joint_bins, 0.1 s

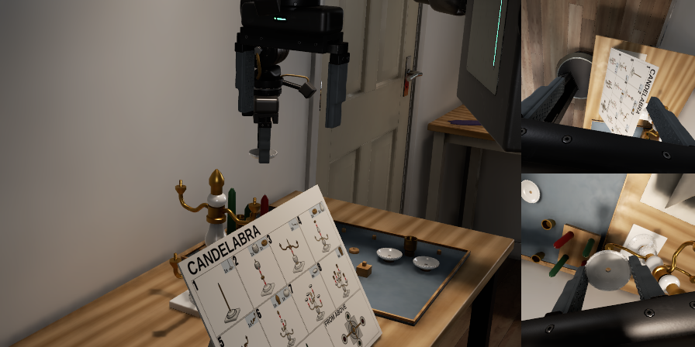R joints 97 39 -112 112 -72 -1 155, 478 -277 1085, 0 0 -100, -11 99 0, 55. L joints 138 42 -121 127 -73 30 -130, 419 295 1307, 0 0 -100, 87 -50 -1, 110. Torso joints 931. Camera 399 1167 1507, 5 -95 -31, -100 -7 3

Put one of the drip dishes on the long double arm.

131 114 128 112 128 137 126 100 128 128 128 128 128 128 128 255 128
